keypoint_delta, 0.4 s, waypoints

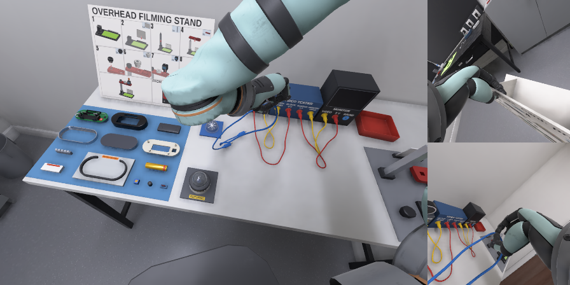R 139 268 286, 50 84 22, 77 -55 33, 0, tips 15 32 91, 16 44 92, 6 37 57. L -561 554 -430, 1 100 0, 97 -1 24, 0, tips -2 -44 99, 17 -34 99, 4 -49 106. Base. Head -14 46. Camera 1321, 4 82 57, 100 -4 0

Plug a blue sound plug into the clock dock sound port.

R554537502476514464482520456t501503498i500497498m500500501 L500499500501500500501500500t517479489i500503498m500513494 B500500500
